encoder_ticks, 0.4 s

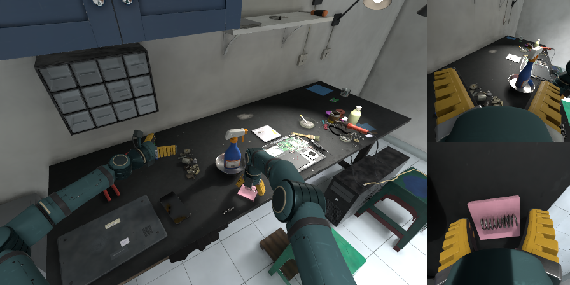R joints -13 89 -4 37 -18 59 36, 704 10 783, 0 0 -100, -23 -97 0, 72. L joints 80 80 81 99 -27 3 -74, 664 369 1012, 92 -39 -9, -39 -92 0, 87. Torso joints 130. Camera 93 21 1537, 75 19 -64, 25 -97 0
1904,3065,1999,2471,1845,2722,2454,72,2958,2956,2965,3178,1740,2084,1210,87,130

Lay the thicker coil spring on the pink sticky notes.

1881,2974,1997,2556,1849,2733,2466,71,2958,2956,2965,3178,1740,2084,1210,87,130
